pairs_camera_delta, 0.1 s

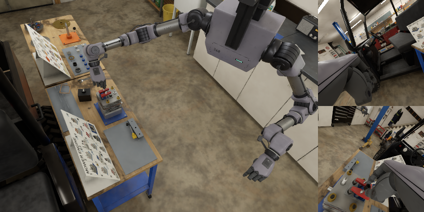R -347 -122 1349, -9 62 78, 43 73 -53, 2, tips 15 34 124, 21 57 126, 5 45 63, -12 43 56, -28 41 51. L 413 328 1036, -38 70 60, 58 -32 75, 0, tips 21 -44 80, 20 -47 125, 5 -44 74, -11 -40 66, -27 -37 60. Base. Camera 1256, 9 -61 -78

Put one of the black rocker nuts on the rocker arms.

R: position x=-2 y=-1 z=+5 rotation rx=+0.2 ry=-0.2 rz=+0.0 grip=-2 thumb thumb_x=+3 thumb_y=+10 thumb_z=-3 index index_x=-1 index_y=-11 index_z=-3 middle middle_x=+0 middle_y=+0 middle_z=+0 ring ring_x=+0 ring_y=-1 ring_z=+1 little little_x=+0 little_y=+0 little_z=+0 | L: position x=+0 y=+0 z=+0 thumb thumb_x=+0 thumb_y=-1 thumb_z=+0 index index_x=+0 index_y=+0 index_z=+0 middle middle_x=+0 middle_y=+0 middle_z=+0 ring ring_x=+0 ring_y=+0 ring_z=+0 little little_x=+0 little_y=+0 little_z=+0 | base forward=+0 left=+0 turn_left=+0.0
